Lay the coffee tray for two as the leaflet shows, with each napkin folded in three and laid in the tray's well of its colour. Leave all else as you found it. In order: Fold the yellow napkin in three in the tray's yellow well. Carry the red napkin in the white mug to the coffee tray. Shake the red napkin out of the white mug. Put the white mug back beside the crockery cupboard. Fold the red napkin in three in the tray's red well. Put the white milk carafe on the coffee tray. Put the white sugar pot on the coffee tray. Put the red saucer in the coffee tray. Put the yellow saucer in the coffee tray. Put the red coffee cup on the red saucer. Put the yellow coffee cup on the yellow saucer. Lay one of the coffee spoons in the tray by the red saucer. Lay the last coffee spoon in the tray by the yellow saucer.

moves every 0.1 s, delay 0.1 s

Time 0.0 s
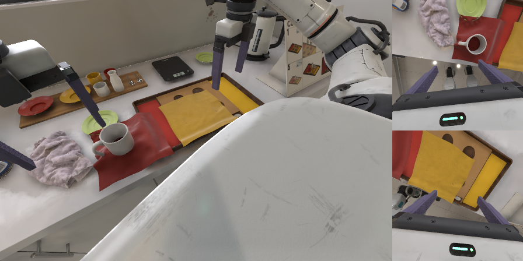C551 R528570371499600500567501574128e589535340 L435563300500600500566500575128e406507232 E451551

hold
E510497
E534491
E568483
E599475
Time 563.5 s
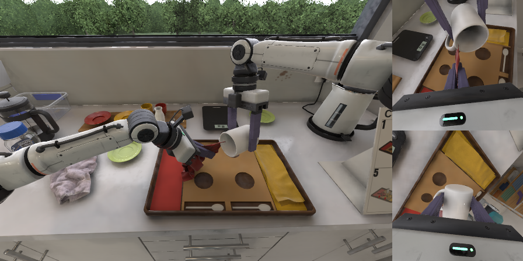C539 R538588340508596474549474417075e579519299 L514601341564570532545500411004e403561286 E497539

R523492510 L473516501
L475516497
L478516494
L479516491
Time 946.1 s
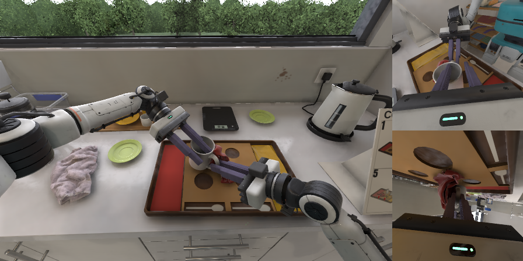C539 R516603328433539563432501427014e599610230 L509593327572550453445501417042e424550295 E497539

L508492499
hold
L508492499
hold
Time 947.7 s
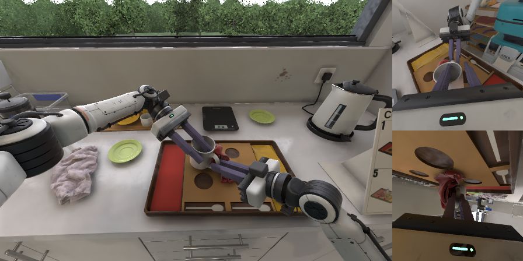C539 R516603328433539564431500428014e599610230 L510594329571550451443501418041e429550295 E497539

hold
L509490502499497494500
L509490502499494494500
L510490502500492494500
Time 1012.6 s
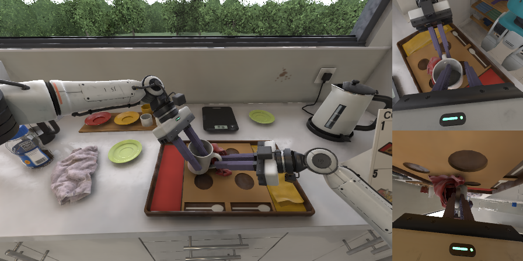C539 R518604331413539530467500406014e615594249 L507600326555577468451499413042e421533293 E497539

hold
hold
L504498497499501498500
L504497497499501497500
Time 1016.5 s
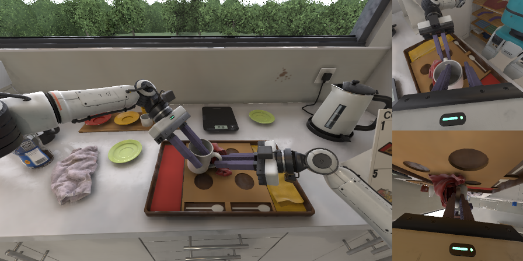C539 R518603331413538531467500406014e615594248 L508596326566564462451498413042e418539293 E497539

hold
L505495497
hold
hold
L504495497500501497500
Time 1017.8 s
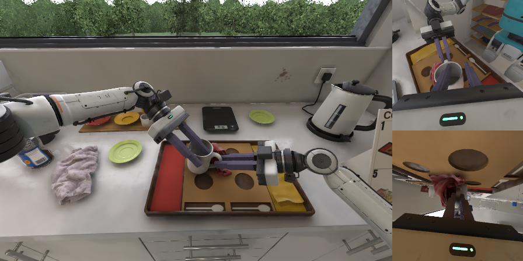C539 R518603331413539531467500406014e615594248 L508594326569560460451498413042e418540293 E497539

L505499497504499506500
L504500497503500506500
L505501497503500505500
L505501497503500505500
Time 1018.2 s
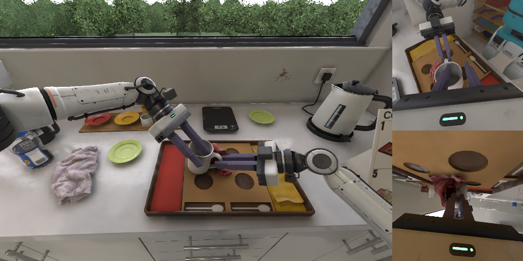C539 R519604331413539531467500406014e615594248 L508595326564569465453498412042e418535293 E497539

L505500497502500503500
L505500497
hold
hold
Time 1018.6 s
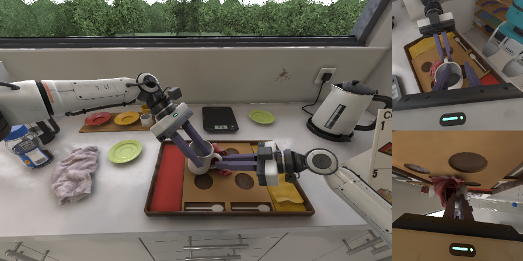C539 R519604331413539531466500406014e615594248 L508595326561573468455499411042e418533293 E497539

L505501496501501501500
L505503496501501502500
L505503497501502503500
L505504497501502503500
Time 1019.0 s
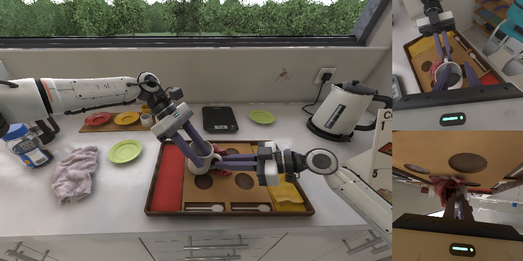C539 R519604331414540531466500406014e615594248 L509595326558575469454499411042e419531293 E497539

L505503497501501502500
L505503496
hold
hold
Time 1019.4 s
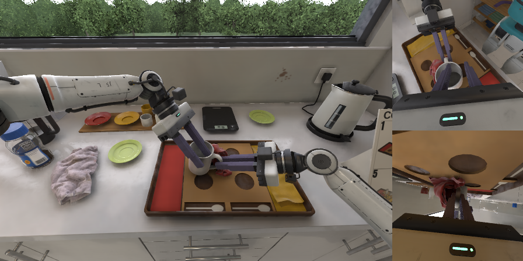C539 R519605331414540531466500406014e615594248 L509596326557577470454499411042e419530293 E497539

L505503496500501501500
L504505496501501502500
L504505496502501503500
L505505496502501504500
L505502496500502502500
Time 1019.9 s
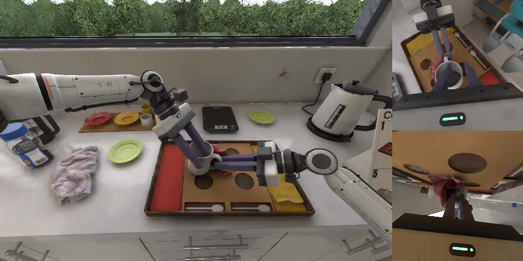C539 R519604331413540530467500406014e615594248 L508597326554580472455499411042e420528293 E497539

hold
hold
L505501495
hold
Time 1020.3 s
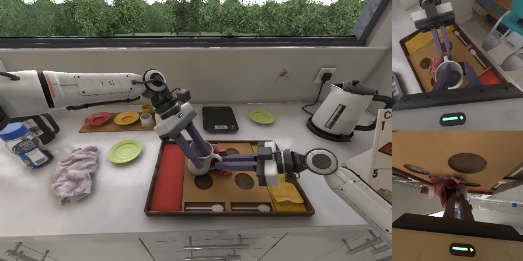C539 R519604331414540530467500406014e615594248 L508597326553581472455499411042e421528293 E497539

L505502495500502500500
L505503495501502502500
L505504495501502503500
L505505495501502503500
L504505495
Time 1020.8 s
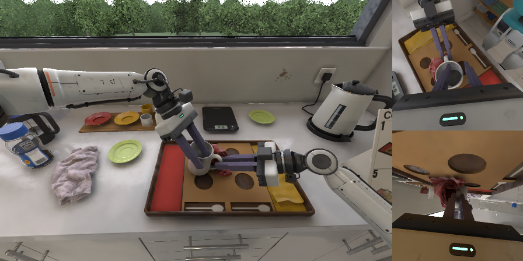C539 R519605331414541530467500406014e615594248 L508598326550583474455499411042e422526293 E497539

hold
hold
L505504495499501501500
L505505495500501502500
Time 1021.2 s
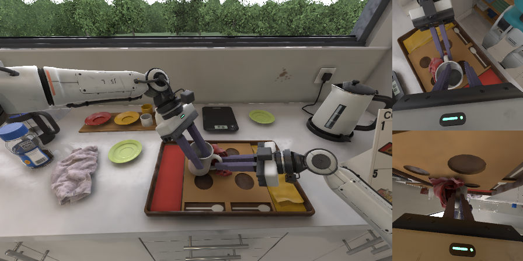C539 R519605331414541530467500406014e615594248 L508598326549584475455500411042e422526293 E497539

L505506495501502503500
L504507495501502504500
L504508495500502504500
hold
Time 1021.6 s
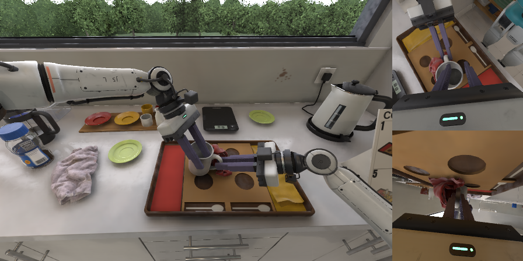C539 R518603331414541531466500406014e614591247 L508595327545587477454500411042e422521293 E497539

hold
L504510495499501503500
L504511495500501504500
L503512495501502505500
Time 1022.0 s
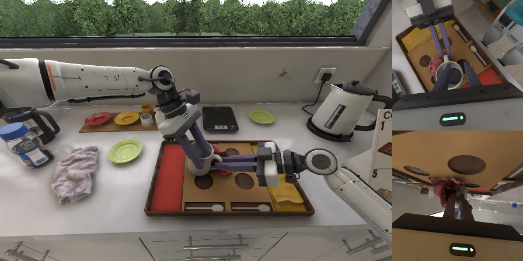C539 R518603331414541531466500406014e614592247 L508595327543588478454501411042e423520293 E497539

L503513495500502505500
hold
hold
L502512495
L501510496
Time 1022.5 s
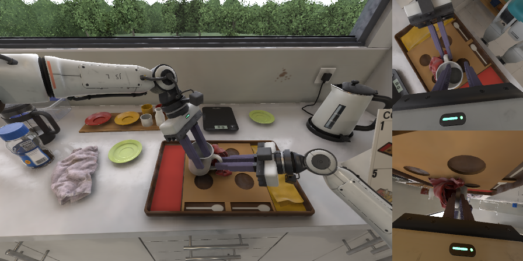C539 R518603331414541531465499406014e613592247 L508595327541589480453502412042e424519293 E497539

L500506496
L498502497
L496497498
L495492499
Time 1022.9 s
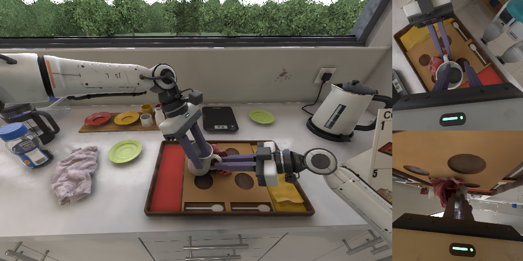C539 R518605331414541530467500406014e615594249 L507597327540589479454500411042e425521292 E497539

L495488500
L495485503500500501500
L496482503
L496481502
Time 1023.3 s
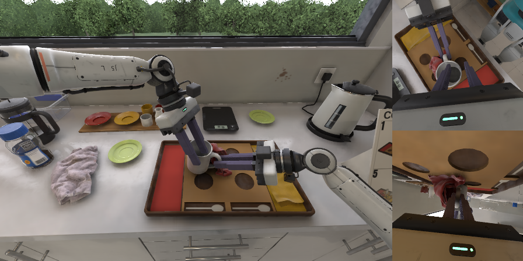C539 R518604331414540531466500406014e615594249 L505592327539590479454499411042e424518291 E497539

L495483502502502499500e498489495
L493487502505504499500e493489494
L491491503509506498500
L489495503511508497496
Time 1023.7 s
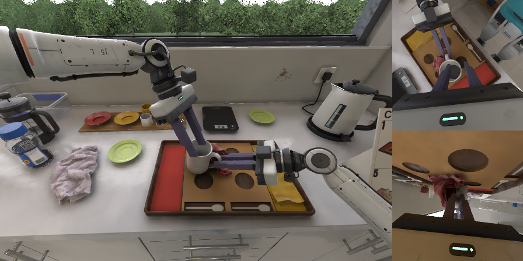C539 R518603331413539531466500406014e615594249 L503585328539590482450504413042e421513289 E497539

L488497503512509497500
L488498503513510497500
L489498502513510496500
L488497502512509496496
